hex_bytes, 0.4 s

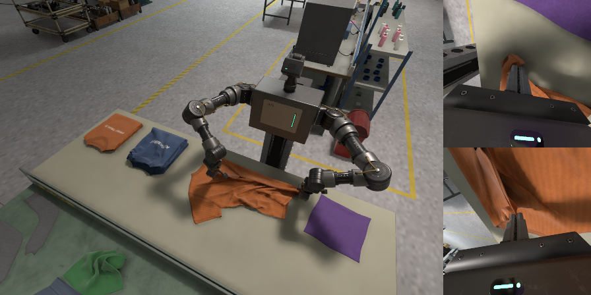R -15 1102 864, 10 91 41, -47 41 -79, 3. L 482 1143 747, 9 92 38, -43 38 -82, 2. Base. Camera 2016, 1 72 70, 100 -2 0

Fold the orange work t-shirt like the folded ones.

8A89688DD8F87FB830F6081A8AE8619318157F6FC3800800800
